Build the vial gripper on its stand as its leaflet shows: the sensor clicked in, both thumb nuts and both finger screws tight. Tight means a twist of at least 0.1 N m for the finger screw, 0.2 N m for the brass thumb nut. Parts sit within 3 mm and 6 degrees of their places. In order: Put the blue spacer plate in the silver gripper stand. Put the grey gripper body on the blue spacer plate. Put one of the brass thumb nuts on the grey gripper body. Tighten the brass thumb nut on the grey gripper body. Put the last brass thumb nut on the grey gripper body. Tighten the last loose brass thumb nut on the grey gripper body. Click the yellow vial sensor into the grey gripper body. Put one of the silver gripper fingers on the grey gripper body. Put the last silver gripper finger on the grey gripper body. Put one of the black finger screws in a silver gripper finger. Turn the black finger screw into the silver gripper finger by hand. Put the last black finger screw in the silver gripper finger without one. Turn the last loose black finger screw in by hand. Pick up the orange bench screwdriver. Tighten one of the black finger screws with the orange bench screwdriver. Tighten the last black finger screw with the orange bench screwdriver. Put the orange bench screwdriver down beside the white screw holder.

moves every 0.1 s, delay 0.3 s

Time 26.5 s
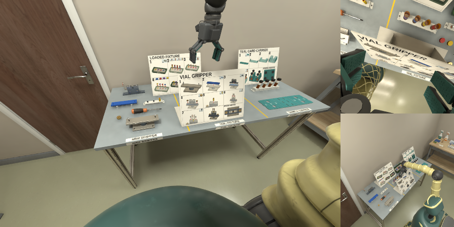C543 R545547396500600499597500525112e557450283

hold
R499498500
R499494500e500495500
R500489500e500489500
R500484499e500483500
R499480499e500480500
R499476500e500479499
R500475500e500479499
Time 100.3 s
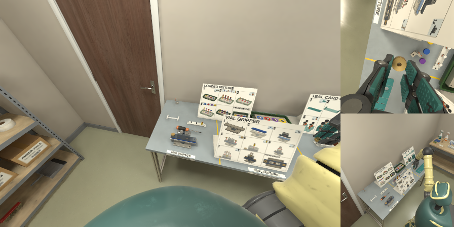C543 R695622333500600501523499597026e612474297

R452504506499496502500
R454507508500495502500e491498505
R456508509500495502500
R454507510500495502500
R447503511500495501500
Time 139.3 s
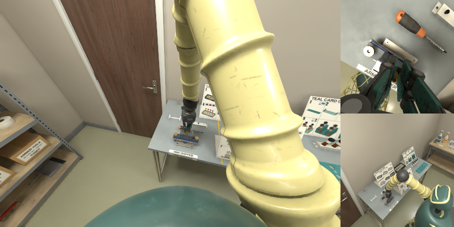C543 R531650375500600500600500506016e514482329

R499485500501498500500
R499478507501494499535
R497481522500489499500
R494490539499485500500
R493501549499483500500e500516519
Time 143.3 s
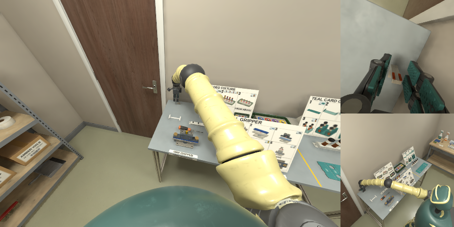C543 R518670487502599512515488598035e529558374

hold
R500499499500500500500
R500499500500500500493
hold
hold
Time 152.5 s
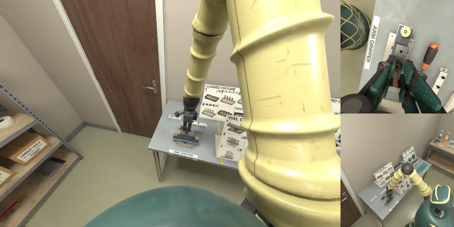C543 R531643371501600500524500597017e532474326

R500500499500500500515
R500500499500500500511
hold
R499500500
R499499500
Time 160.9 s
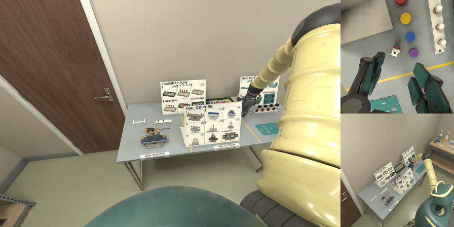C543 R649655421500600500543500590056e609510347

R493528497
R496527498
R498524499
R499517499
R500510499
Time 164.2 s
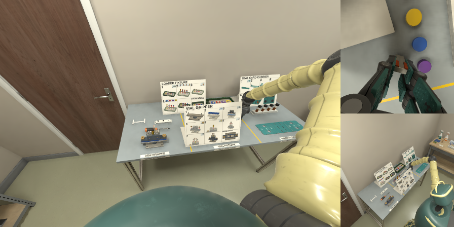C543 R645674419500600500544500590017e641530335

R499500500e523522482
Re522525483
Re519523484
R499501499e518524484
R499501499e517526485
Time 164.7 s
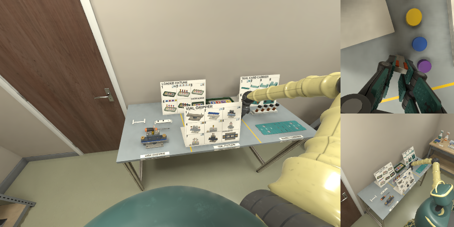C543 R645674419500600500543500590017e654541326

Re516527485
R500497500e513522486
R504487500
R508473499
R510458497
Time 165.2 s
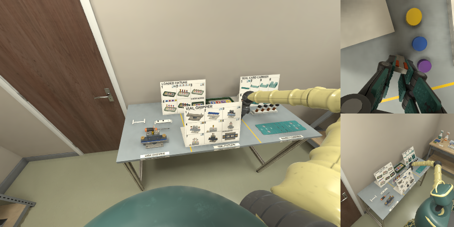C543 R645674419500600500543500590017e663554318

R510448494e514501475
R510440491e516507471
R509438489e515511472
R508437488e512513477
R503439484499501500500e511517479
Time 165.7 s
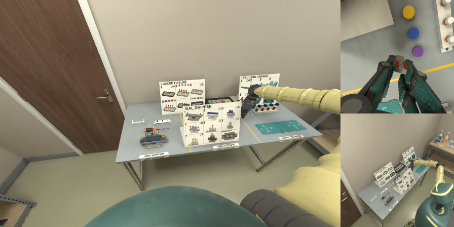C543 R648658418500600501543500590017e667557306

R492443476499503500500e511526478
R479451467499505499500e510534479
R466463460498507499500e508538480
R457474457498510500500e506533482
R448481460498512500500
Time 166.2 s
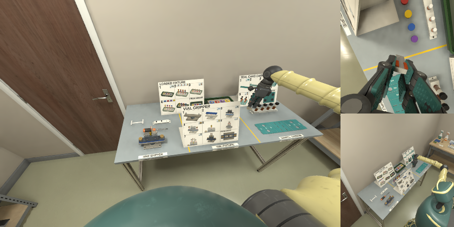C543 R649626410499600501546499589017e671568290

R442486466498515500500
R436490475499521501500
R434494483499525501500
R433497488499526501500
R433498491499526501500
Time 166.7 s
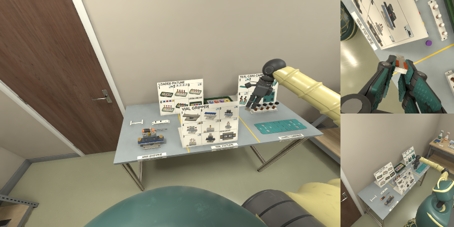C543 R626614389501600501563499578017e670581282

R433500491499527502500
R434500492500527502500e491480517
R435500492500527502500e488476519
R438501492500526502500e485470519
R439500493500526502500e481467522
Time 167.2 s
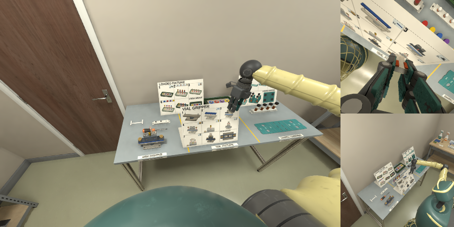C543 R597612382502600500590499544017e668561292

R441502492500527502500e477469525
R442502492500527502500e471467528
R445503492500526502500e466466530
R445504492500527503500e458464533
R441503494500527503500e453465534
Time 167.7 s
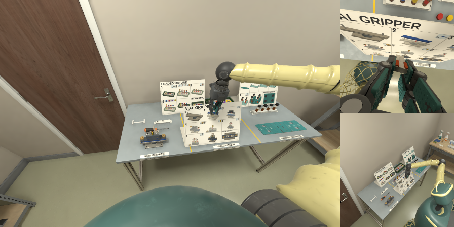C543 R565610378502600501600498491017e662537311

R434503496499527501500e445465537
R432506499499525501500e440469537
R433510505500523501500e439476535
R436513511500523501500e438484535
R441515516500522502500e437489533
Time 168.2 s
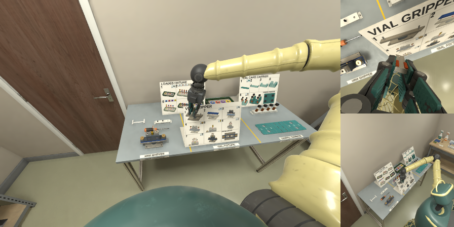C543 R533612375501600500583499445017e636516329

R443517518501522502500e436492530
R441516516501522501500e435496527
R436515511500521501500e434497523
R435516504500520501500e433498519
R438517495501519501500e435498515
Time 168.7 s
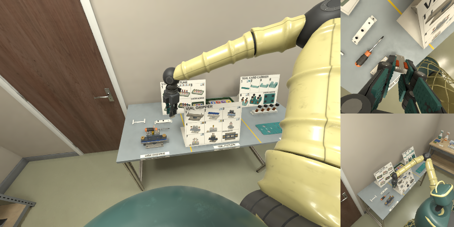C543 R502618381501600500554499416017e603507347

R443517483501517501500e439497509
R453518472500514501500e444490500
R473519464500508501500e448476487
R492520465e455469479
R503522474e466477482
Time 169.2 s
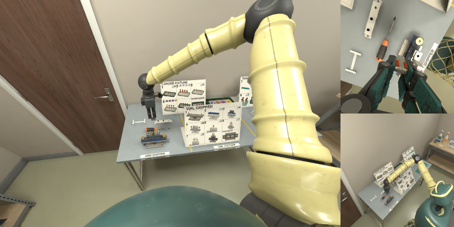C543 R473626383501600500523500403017e569505356

R506522486e474488488
R505517495e481494493
R502511499e487497497
hold
hold
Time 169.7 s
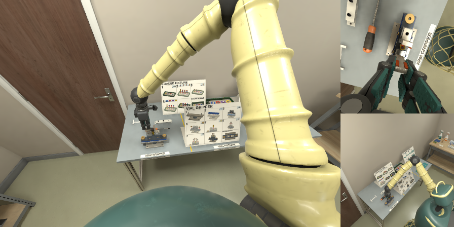C543 R465638368500600500514500401017e547494349

hold
hold
R500500500
hold
R500500500
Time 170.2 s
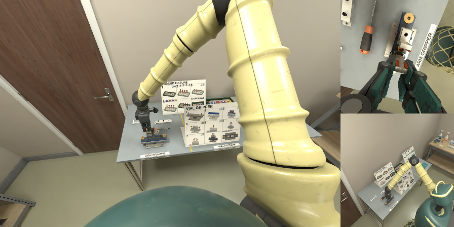C543 R466641368500600500514500401017e544493348

hold
hold
R500500500
hold
hold
R500500500501500497500e489497496
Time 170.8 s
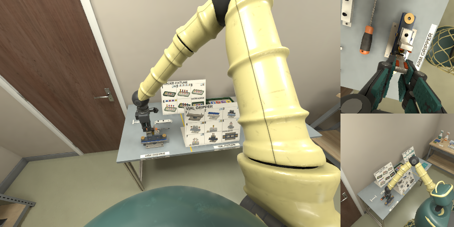C543 R466641368500600500514500401017e544493348

R499501500501500494500e476494491
R497502499501500493500e470493489
R497503499501501494500e471495489
R499503500501500496500e477496491
R500503500e484497493
Re489496494
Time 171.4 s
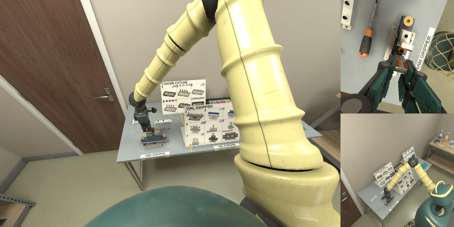C543 R465641368508600501513500401017e536492345

R499501499e492497495
R499501500500500502500e496497496
R500501500499500504500e501497497
R502501500499500505500e505496498
R503501500499500506500e507497499
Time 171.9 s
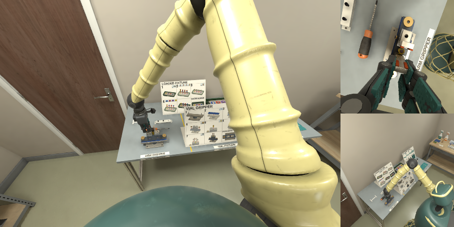C543 R465643368510600502513500401017e528490342

R502501500500500505500
R501502500500500503500e501498498
R501502500e495498497
R500502500e493498496
R501502500e494499497
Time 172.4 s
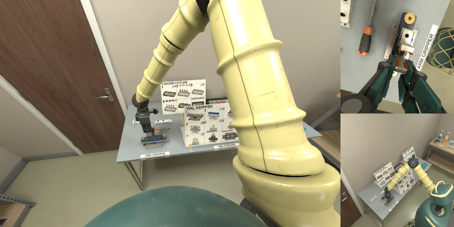C543 R466644368501600501513500401017e530488341

R501502500500500500500e496500499
hold
R500502500
R500500500
hold
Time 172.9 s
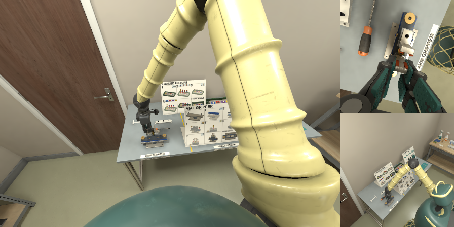C543 R466644368500600500513500401017e528487339

hold
hold
R500500500500500500515
R500500500500500500511
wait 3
R500493500
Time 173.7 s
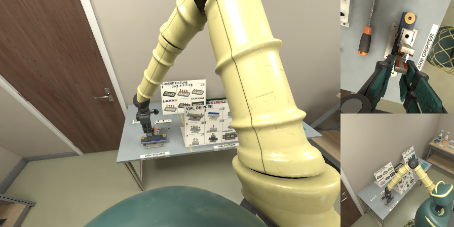C543 R466644368500600500513500401028e528487339

R500483500500500500520
R501471502
R504462506e526484491
R510467520e532492499
R518483537e531505510
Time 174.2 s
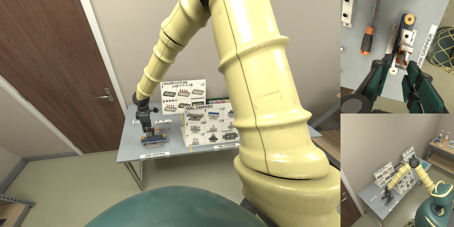C543 R466639368500600500513500401040e530485338

R524496549e528514518
R524501551e526517520
R524504549e522519520
R524508548e518521520
R521518543e511524521
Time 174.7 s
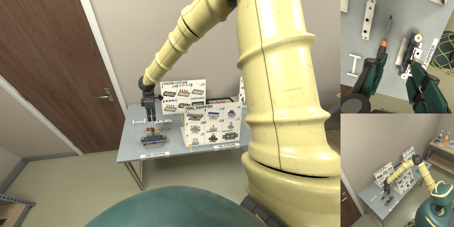C543 R474628385500600500513500401048e545484339

R518532538e504529523
R515543531e499533524
R512547525e495534524
R510547522e494534522
R509544520e494532519
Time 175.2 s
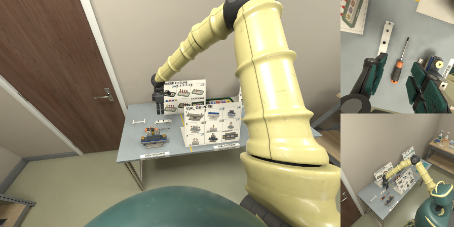C543 R486638408500600499513499401048e554497351

R507538516e495529516
R506530513e496523512
R504521509e497517508
R502514505e498511505
R501507503e499505502
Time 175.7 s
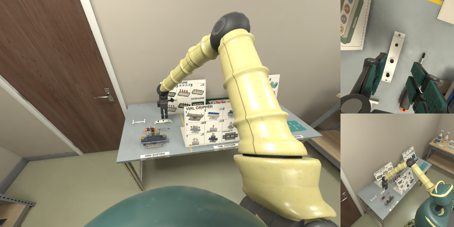C543 R491661419500600499513499401048e552515363

Re499501501
hold
hold
hold
hold
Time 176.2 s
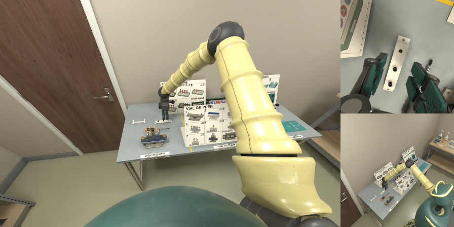C543 R492667422500600500513500401048e551521365

hold
R499499499
hold
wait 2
R500509501500500500476
R501517501
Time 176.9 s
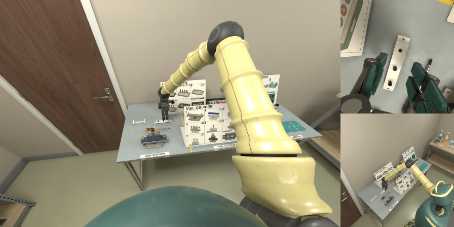C543 R492667422500600500513500401048e551520365

R501521501e496515506
R500519501e496513505
R500515500e496511504
R500508500e497506502
R500503499e499502501
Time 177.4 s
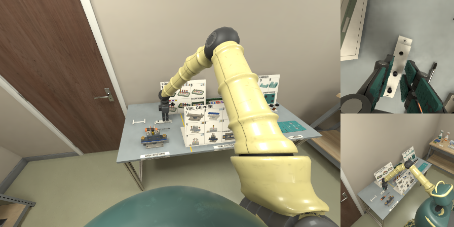C543 R492673422500600500513500401024e550524367

R500501499e500501501
hold
hold
R500500500500500500496
hold
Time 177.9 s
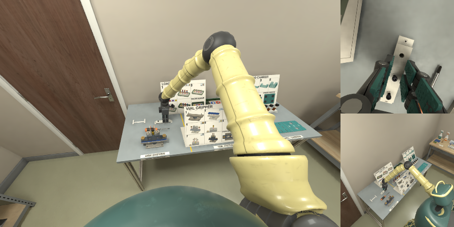C543 R492677422500600500513500401024e549527368

R500500500500500500476
hold
hold
hold
hold
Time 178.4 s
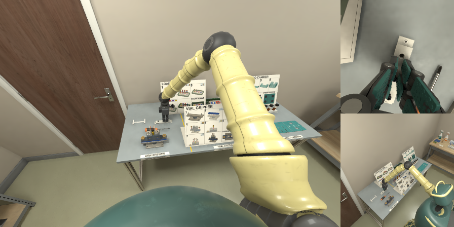C543 R492677422500600500513500401010e549528368

hold
R500490499
R499479498
R498470490e505476490
R497467479e505470486
R496468468e502465482
R495471461e498464480
